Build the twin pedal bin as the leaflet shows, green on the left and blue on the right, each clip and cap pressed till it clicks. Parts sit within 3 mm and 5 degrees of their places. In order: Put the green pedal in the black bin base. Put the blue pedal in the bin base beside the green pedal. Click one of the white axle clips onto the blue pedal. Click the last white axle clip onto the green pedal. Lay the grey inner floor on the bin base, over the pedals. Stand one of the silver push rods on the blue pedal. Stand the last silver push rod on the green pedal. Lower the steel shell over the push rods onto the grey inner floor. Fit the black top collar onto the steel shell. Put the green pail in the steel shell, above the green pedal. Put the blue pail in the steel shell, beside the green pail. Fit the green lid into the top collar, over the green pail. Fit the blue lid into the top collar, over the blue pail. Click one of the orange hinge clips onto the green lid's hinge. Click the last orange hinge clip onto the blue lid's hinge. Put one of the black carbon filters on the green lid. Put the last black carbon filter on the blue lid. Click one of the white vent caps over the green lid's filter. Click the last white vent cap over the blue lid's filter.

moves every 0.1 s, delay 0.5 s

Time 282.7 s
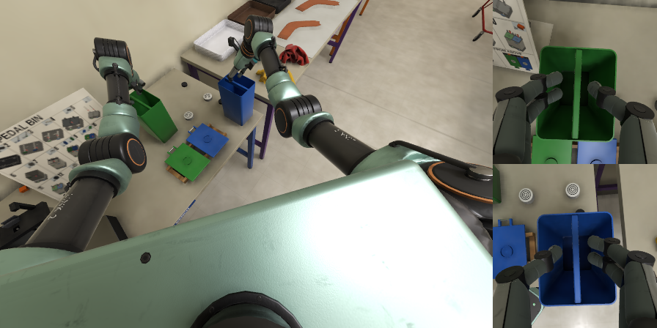C566 R488626412462588529559499581032t500475645i512524646m488524646e533586320 L383627383461588525555500583031t500525646i512477646m488476647e426585290

R501508499 L502508498
R501506498 L501506497
R501503498 L500504497
hold
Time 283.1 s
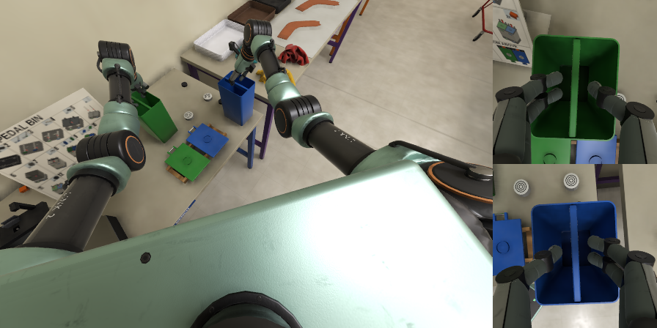C566 R489630411466590527560499580032t500475645i512524646m488524646e533586320 L385631383464590523555501584031t500525646i512477646m488476647e426583291

R501500498
hold
hold
hold
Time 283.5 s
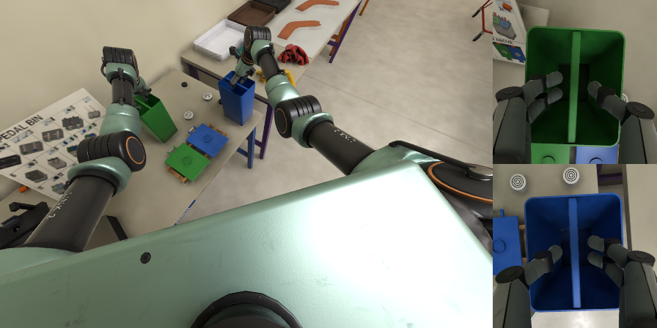C566 R490634411466590526559499580032t500475645i512524646m488524646e533587320 L386635383464591523555500584031t500525646i512477646m488476647e426584291

hold
hold
R500498498
L502498498
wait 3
Rt500505500i500496500m500496500 L500499497t500495500i500504500m500505500
hold
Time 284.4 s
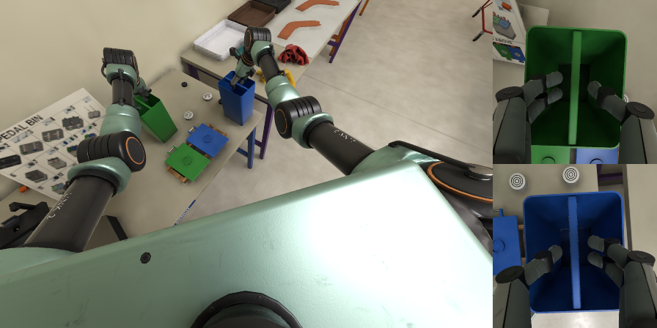C566 R490634411466590526559499580032t500475645i512524646m488524646e533587320 L386635383464591523555500584031t500525646i512477646m488476647e426584291

Rt500505500i500496500m500496500 Lt500495500i500504500m500505500
Rt500505500i500496500m500496500 Lt500495500i500504500m500505500
Rt500505500i500496500m500496500 Lt500495500i500504500m500505500
Rt500505500i500496500m500496500 Lt500495500i500504500m500505500
Rt500505500i500496500m500496500 Lt500495500i500504500m500505500
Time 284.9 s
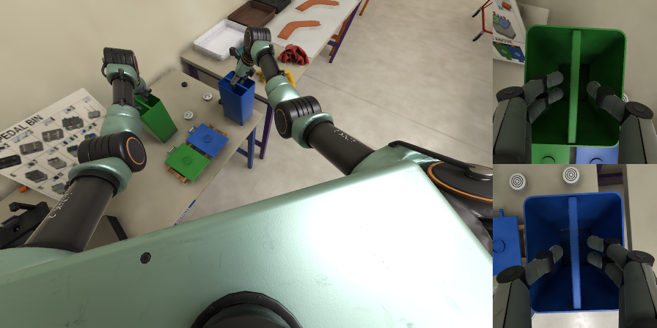C566 R490634411466590526559499580028t500478645i512522646m488522646e533587320 L386635383464591523555500584027t500523646i512478646m488479647e426584291

Rt500505500i500496500m500496500 Lt500495500i500504500m500505500
Rt500505500i500496500m500496500 Lt500495500i500504500m500505500
Rt500499500i500496500m500496500 Lt500500499i500504500m500501500
Ri500496500m500496500 L501499498t500500499i500505500
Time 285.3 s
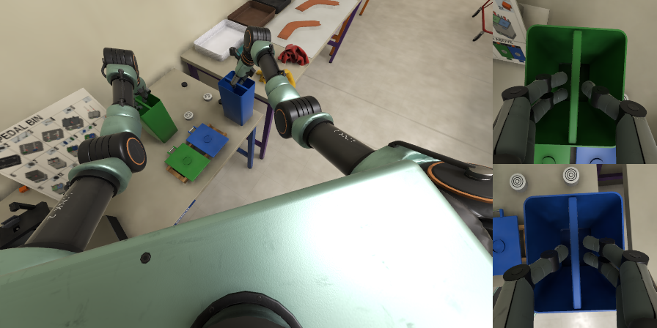C566 R490634411466590526559499580017t500484645i512518646m488518646e533587320 L386635383465591523555500584015t500516646i512483646m488484647e426584291

Rt500506498i500498499m500498499 Lt500497499i500501500m500502499
Rt500516493i500493496m500492496 Lt500488496i500505498m500509497
Rt500524488i500487493m500486493 Lt500480491i500511494m500515494
Rt500523488i500484493m500484493 Lt500476487i500517491m500519491
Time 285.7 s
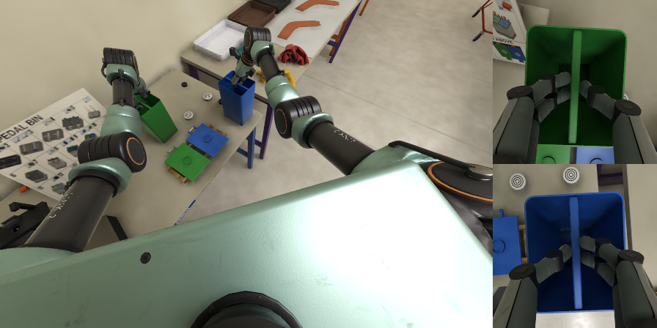C566 R489634411466590526559499580008t500488646i512513646m488513646e533587320 L386635383464591523555500584008t500513646i512488647m488488647e426584291

Rt500521488 Li500517492m500519491
Lt500478488
Rm500483493
hold
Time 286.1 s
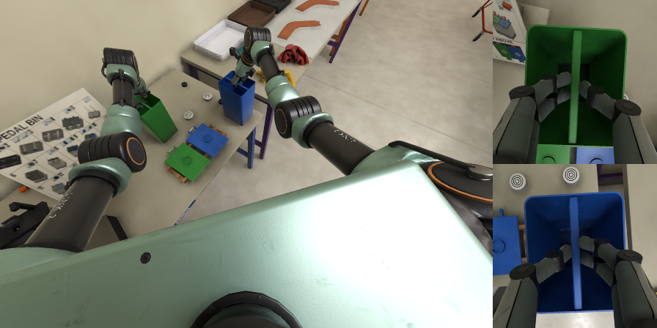C566 R490634411466591526559499580005t500490645i512512646m488512646e533587320 L386635383464591523555500584005t500511645i512489647m488489647e426584291

hold
R500497497 L500497498
R500493497e500491502 L500493498e499490502
R501486498e500484502 L501486498e499483502
R501479498e500477502 L501479498e500477502
R501474497e500475502 L501474497e500475502
R501470497e499473503 L501469497e499473502
R501472498e500473503 L501471497e499473502
R501476498e500474503 L501476498e499474502
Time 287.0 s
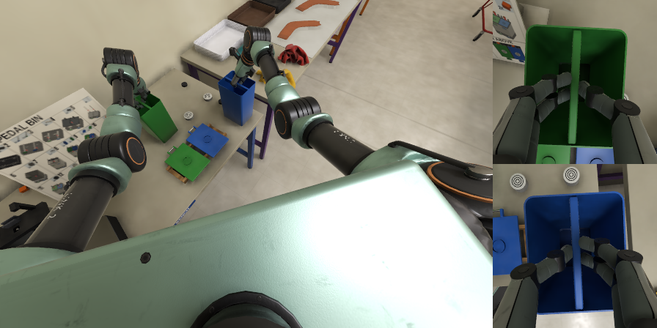C566 R489634410466591526559499580004t500491645i512512646m488512646e533587320 L386635383465591523555501584004t500510645i512489646m488489647e426584290

R501478498e500475502 L501478498e499475502
R501478498e500475502 L501478498e499475502
R501477498e500474502 L501477497e499475502
R501476497e500474502 L501477497e499474502
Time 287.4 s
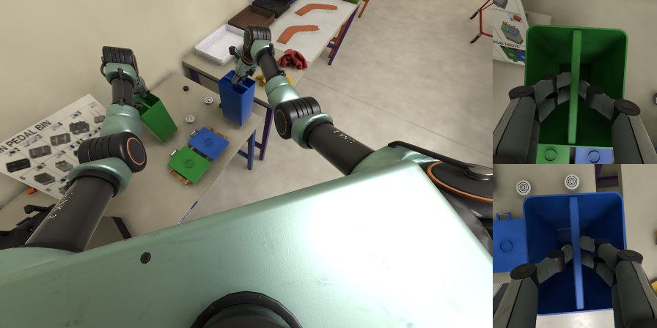C566 R489633410466590526559499580004t500491644i512512646m488512646e533586320 L386633383464591523555500584004t500510645i512489646m488489647e426583291

R501476497t500520490i500483493m500483492e500473502 L500475497e499473502
R501477497e500474502 L500476497e499473502
R501477498e500473503 L501477497e499473502
R501476498e499473503 L501477498e499473502
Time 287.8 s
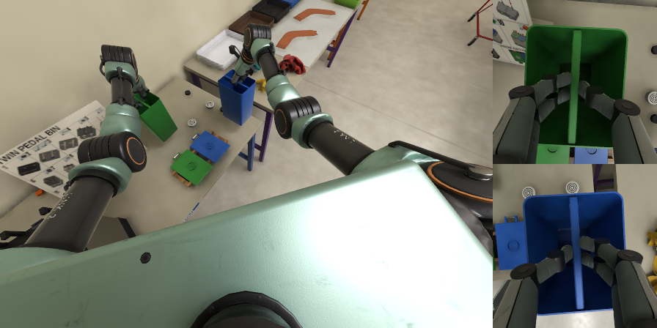C566 R490633410466590526559499580004t500491644i512512646m488512646e533586320 L386633383465591523555500584004t500510645i512489646m488489647e426583290

R501476498e499474503 L501477498e499474502
R501478498e499475502 L501477498e499475502
R500478498e499475502 L501477497e499475502
R500479497e499476502 L501479497e499475502
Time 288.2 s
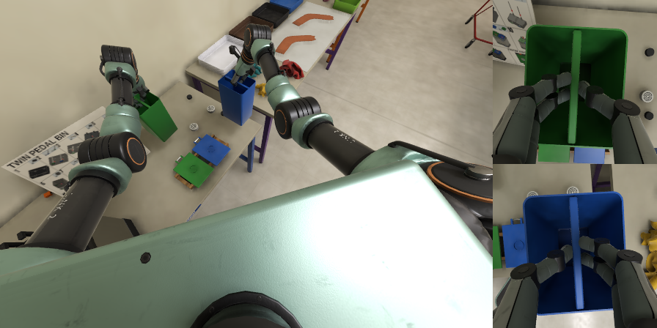C566 R490633410466590526559499580004t500491645i512512646m488512646e533586320 L386633383465591523555500584004t500510645i512489646m488489647e426583290

R501482497e500475502 L501482497e499475502
R501488497e500480502 L501489497e499479502
L501495497
hold
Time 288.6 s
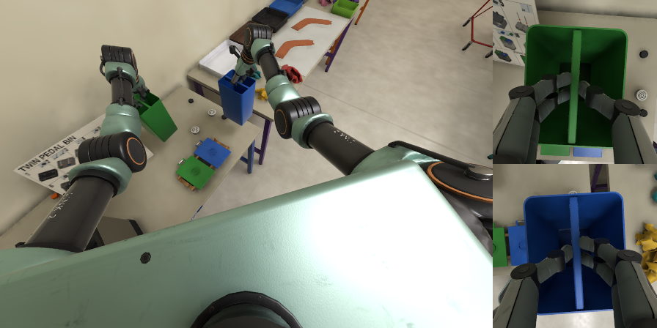C566 R490633410466590526559499580004t500491645i512512646m488512646e533587320 L386633383465591523555500584004t500510645i512489646m488489647e426584290

hold
hold
R501497498
R502496497500501500500 L501496497
